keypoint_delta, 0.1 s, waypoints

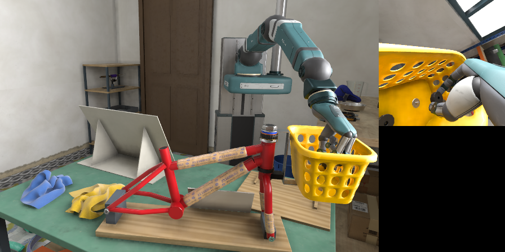R 337 245 608, -21 98 -7, 33 0 -95, 10, tips 15 29 124, 15 62 125, 7 45 62. Base. Camera 1234, 0 26 97, 100 -2 0

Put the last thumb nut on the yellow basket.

R500502500503500491497500510t501510497i501491497m500500500 B500500500
